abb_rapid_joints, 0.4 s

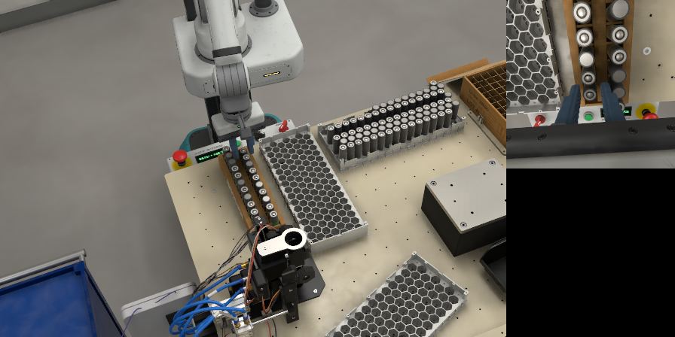R joints 4 22 120 0 39 -11, 501 -27 69, 0 0 -100, 14 -99 0, 26. Torso joints 430. Camera 1484 -107 1144, -65 6 -76, 21 97 -9
MoveAbsJ [3.6,21.5,119.9,0.1,38.7,-11.5], vmax, fine, tool0;
g_MoveTo 26.1;
Set_torso [430.0];

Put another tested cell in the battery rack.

MoveAbsJ [3.6,21.6,119.8,0.1,38.8,-11.5], vmax, fine, tool0;
g_MoveTo 11.2;
